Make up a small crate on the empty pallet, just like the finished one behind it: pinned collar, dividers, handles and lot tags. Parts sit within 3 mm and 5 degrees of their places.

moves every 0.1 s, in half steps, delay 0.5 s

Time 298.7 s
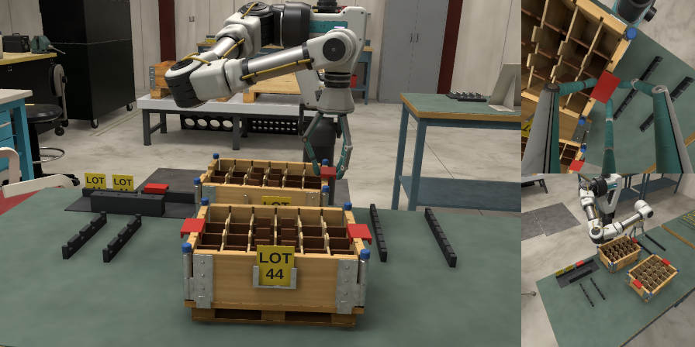C518 R545595531501600500599499486043t500469700i521515699m478516699e461546545

Ri500498500
Ri498497500m500498500
hold
Ri500498500
Rt500502500i500499500m500499500
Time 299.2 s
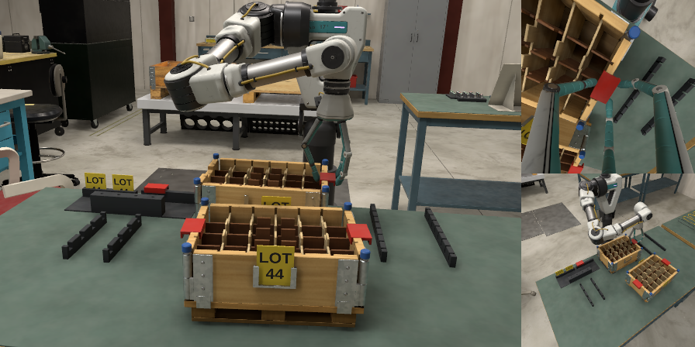C518 R545598531501600500599499486043t500469700i522516699m478516699e460547546

Rt500501500i501500500m500499500
Rt500499500m499500500
Rt500498500i502501500m498501500
Rt500498500i502501500m497501500
Rt500497500i503501500m497501500
Rt500494499i508503500m493503500
Ri510503500m492503500
hold
Rm497500500
R503492503
R503472503i501500500m499500500
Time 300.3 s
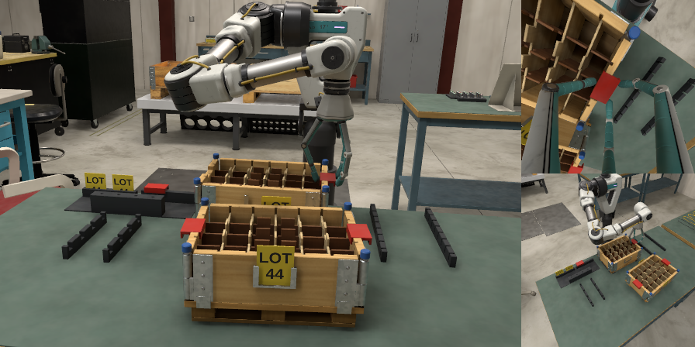C518 R545598531501600500599499486050t500465700i524517699m475517699e460547546

R490456506500494500500m499500500e486470496
R462450517500482500500e451442504
R425456532500468500500e407418524
R387468546500456500500e375426553
R363480555500446500500e360448585
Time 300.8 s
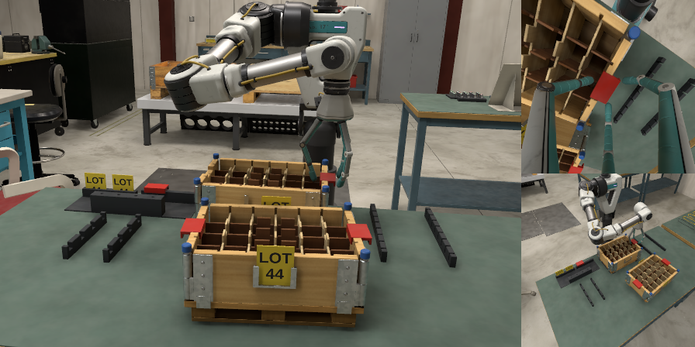C518 R545598531501600500599499486064t500461700i533520699m467519699e460547546

R352488560501442502500e355468610
R349490563501438502500e359472630
R350492564501438502500e366468648
R350492564501438502500
R351492563501438502500
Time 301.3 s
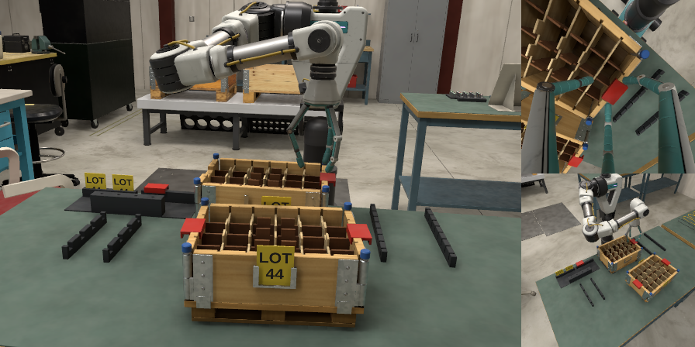C518 R532589536501600500600499505064t500461700i533519699m467519699e442534553

R350492561501438502500
R350492561500438503500
R350492561500438503500
R350492561500438503500
R350490561500438500500
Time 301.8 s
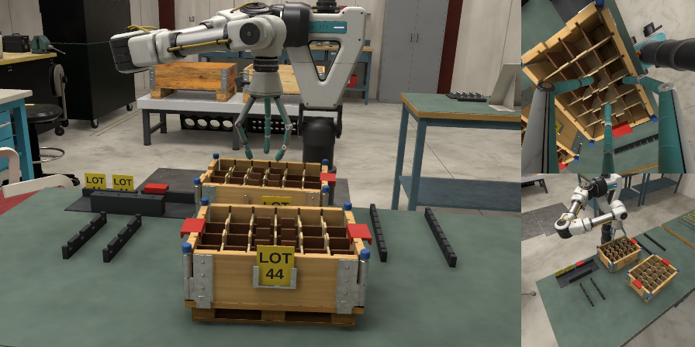C518 R499588549501600500588499548064t500461700i533519699m467519699e414527584

R350492561500436500500
R352492560498438501500
R359498559500440503500
R377506549500448503500
R413524537500462503500
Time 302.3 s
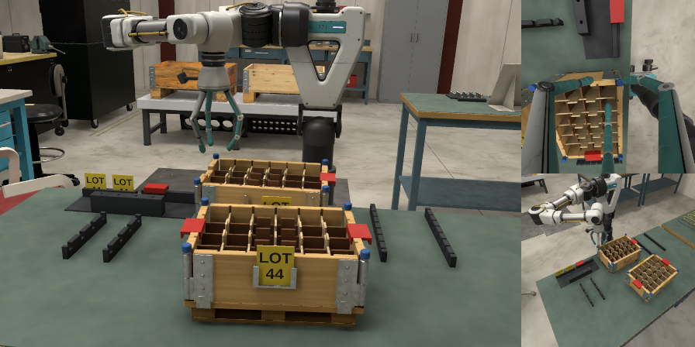C518 R466587561500600500558500582064t500461700i533519699m467519699e402515627

R447544521498476501500
R475572511e505500509
R493592504e495512488
R500606500
R503604500
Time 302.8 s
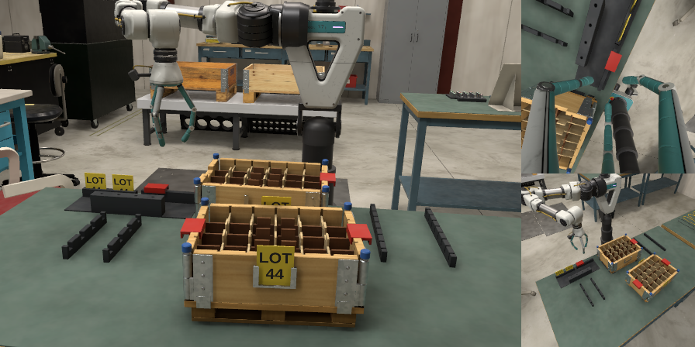C518 R437587573501600500520500598064t500461700i533519699m467519699e408502657

R504592502
R503570503
R504540502
hold
hold
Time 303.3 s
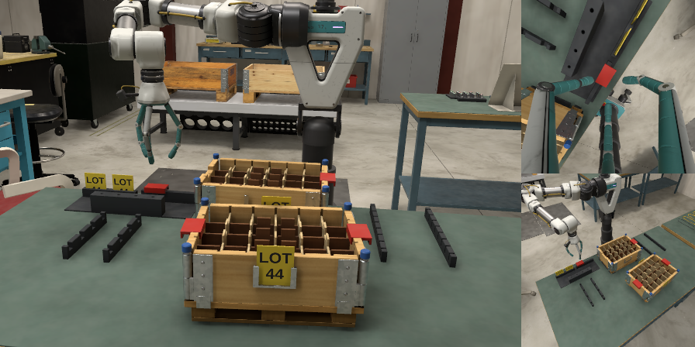C518 R431605575500600500512500599064t500461700i533519699m467519699e407504655

hold
hold
hold
R503496500
R502496499
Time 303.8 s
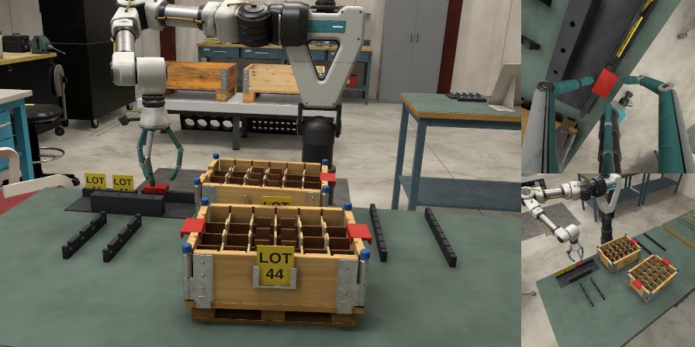C518 R431616575500600500512500599064t500461700i533519699m467519699e406505651

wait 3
R503510500
R503522500t500502500i498499500m502499500
R504530502t500506499i493496499m507496499
R504528502t500502500i499499500m502499500
R503518503t500505500i496498500m504498500
Ri497498501m503498501
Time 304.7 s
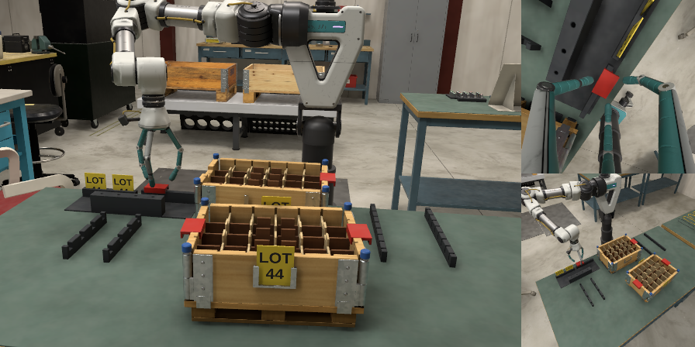C518 R431616575500600500512500599064t500461700i533519699m467519699e406506651

Rt500505500
Rt500504500i496498500m503498500
Rt500514496i482490494m518489494
Rt500528491i466480486m535480486
Rt500533488i465477484m536477483
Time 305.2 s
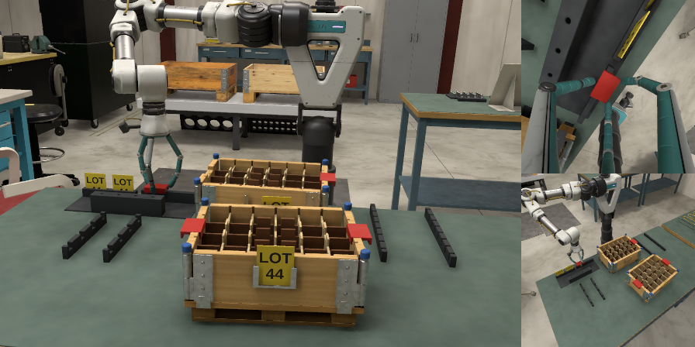C518 R431622575500600500512500599053t500467699i529517699m471517699e405507649

Rt500526492i487481494m514481493
Rt500519495i499488498m501488498
R503494500t500513497i505492501m495492501
R503476500t500509498i509495502m491495502
R504452499500498500500t500506499i512497503m488496503
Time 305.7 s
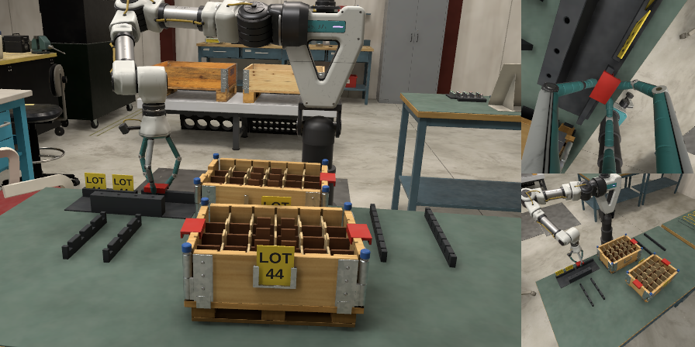C518 R431622575500600500512500599028t500470699i508514694m493514695e405507649

R509426495500492500500t500505500i513498503m486498503
R518408487500480500500t500503500i510498502m490498502
R538404465501452502500t500505499i501497500m499497500
R560404444501424502500t500509498i492494497m509494497
R579412426501402502500t500513497i484492495m516492495
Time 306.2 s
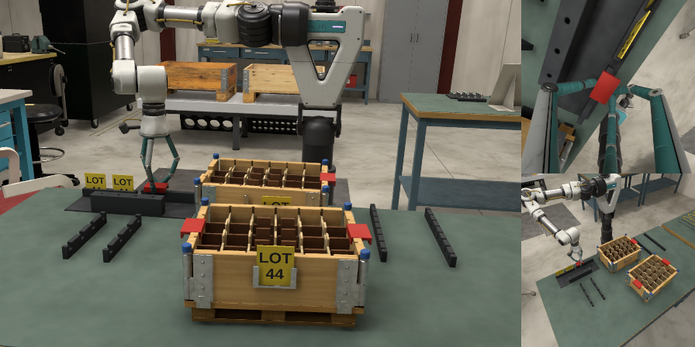C518 R431620575500600500512500599030t500469698i509514695m491514695e405506650

R583420419501392502500t500513497
R586424416501388502500t500517497i493490498m507489498
R585426418501388502500t500513498i504492501m496492501
R585428418501390502500t500510498i509494502m492494502
R583432422501392502500t500508499i510495502m490495502e508534373
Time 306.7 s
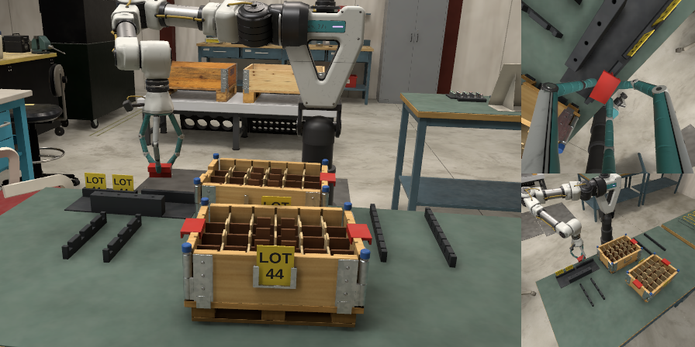C518 R438602568500600500482500598036t500469699i516514697m484514697e404508645

R575446431502406499500t500507499i511496502m489496502e515520385
R561468445502422499500t500506499i505497501m494497501
R540506466500450500500t500505499i503499500m497499500
R521540482500472500500i502498500m497498500
R509562495i503498500
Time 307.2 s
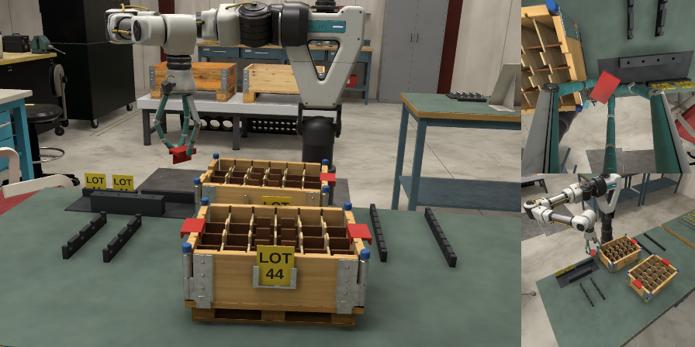C518 R455586550499600500416499554032t500469699i512514697m489514697e403518618

R504562499t500506499i499497499m501496499
R501544502t500508499i496495499m504495499
Rt500509498i494495498m506495498
R503506503i495495499
Rt500507498i498496499m503496499
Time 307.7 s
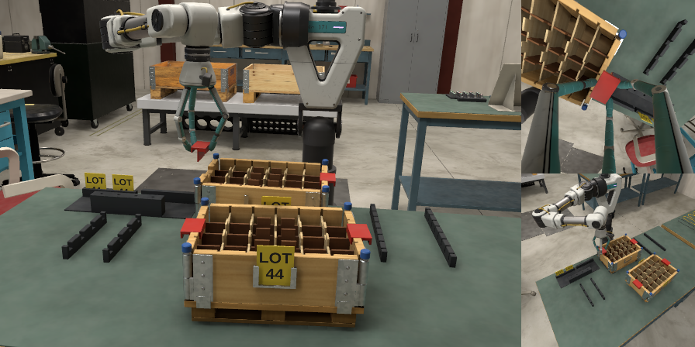C518 R465585541499600501401499513041t500469700i520515699m480515699e406522605

R504498502498500501500t500506499i499496500m501496500
Rm501497500
Ri497495499m503496499
Ri498496499m502496499
R504500502t500505499i500497499m500497499
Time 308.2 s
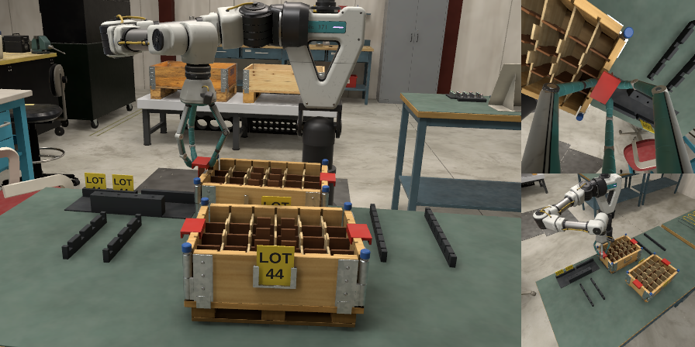C518 R465593541499600501401499512040t500470699i520515699m481515698e406523605

R511504501m500498500
R514508501500500503500
R513512500t500507499i496495499m504496499
R510514499t500508498i494494498m506494498
R507516502m505495498
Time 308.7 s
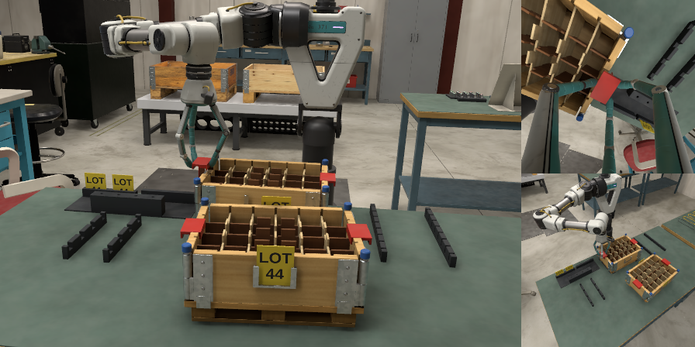C518 R465593541499600500401499512041t500469700i520515699m480515699e406523605

R505516503t500507499i497496499m502496499
R503516503i498497499
R501512504i497496499
Rt500506499i498496500
Ri500496500m500496500
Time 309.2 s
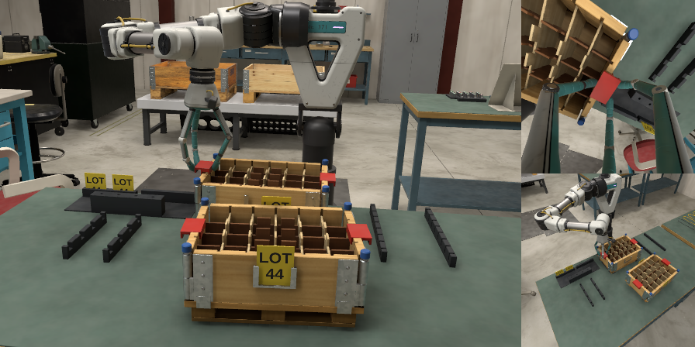C518 R467596540498600500401498512039t500470699i519515698m481515699e406525603

hold
Rt500505499i501497500m499496500
Rt500504499m499497500
Rt500503500i501498500m499498500
Rt500501500i500499500m500499500
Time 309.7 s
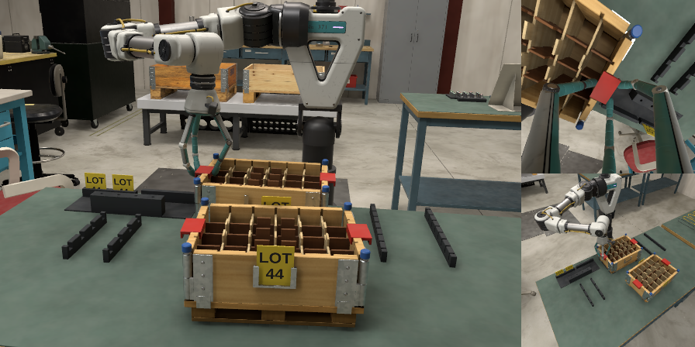C518 R466598541498600500401498512041t500470700i520515699m480515699e406525604

Rt500499500i501500500m500501500
Ri501501500m499501500
Rt500499500i502501500m498501500
Rt500498500i503501500m497501500
Rt500495500i507503500m493503500
Rt500492499i510504500m489504500
Rt500496499i508502500m491502500
Rt500499500i505501500m494500500
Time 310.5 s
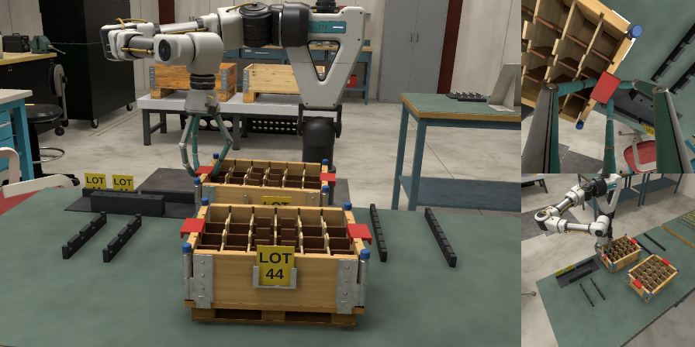C518 R466598541498600500401498512044t500468700i521517699m479517699e406525604

R504494502i502500500
R504474502
R501452502500502500500
R497438505500506500500
R486440512500512500500t500503500i499498500m502499500
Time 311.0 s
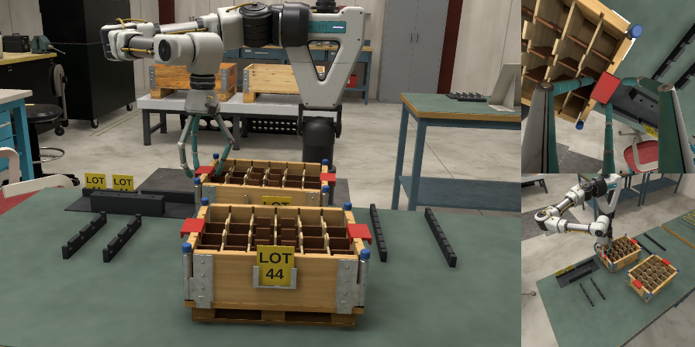C518 R466598541498600500401498512063t500461699i532520699m468520699e406525604

R458464525500534500500t500508500i494495500m507496500
R428490542500558500500t500512500i490494500m510494500
R397520558499580498500t500512500i490494500m510494500
R381536570499592498500t500511500i490495500m510494500
R370546573497598500500t500505500i496498500m504498500
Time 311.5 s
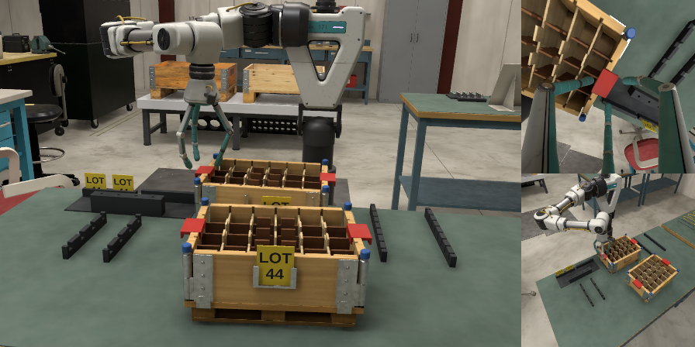C518 R466590541498600500401498515063t500462700i533519699m467519699e406523605

R370550573497602500500t500504500i496498500m504498500
R369552571498602501500t500503499i497498499m503498499
R369552571499602498500t500511497i488493496m513493496e518454608
R372550572500598500500t500501500i499500500m501499500
R379546568499592498500t500506498i493496498m507496498
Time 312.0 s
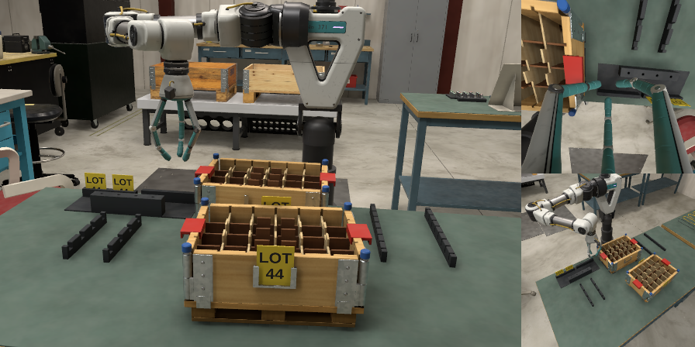C518 R445594552499600500423499564030t500479700i519511699m481511699e402515629

R403536556498576501500t500494502i505503503m494503503
R430526541498556501500i504502502
R461514522498534501500
R483506511
hold
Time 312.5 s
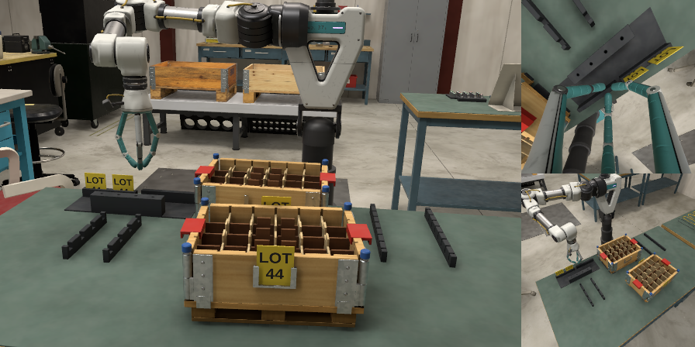C518 R417605567500600500486500599016t500486698i513508698m488507698e406505651

hold
hold
R505506509
R504516515t500502500i498499500m502499500
R504526515t500505498i495497498m506497498
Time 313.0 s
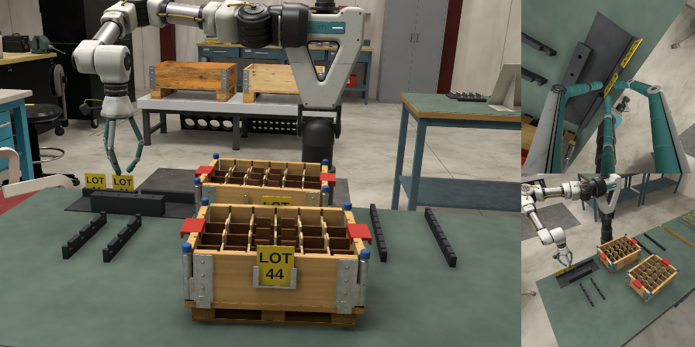C518 R408609572500600499513501599024t500481700i516510699m484509700e407503655

R503530510t500503500i498499500m503499500
R503522503t500504500i497498500m504498500
Rt500503501i498499501m503498501
R503502500t500505500i497498500m504497500
Rt500505500i496498500m504497500
Rt500505500i496498500m505497500
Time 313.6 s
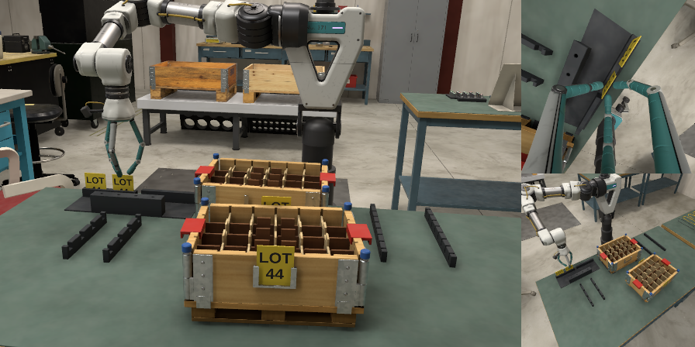C518 R408612574500600500513500599017t500485699i513508698m487507699e407502656

Rt500505500i497498500m504498500
Rt500500499i496498500m500500499
Rt500499499i496497500m499500499
Rt500499500i496497500
Rt500501500i499499500m501499500
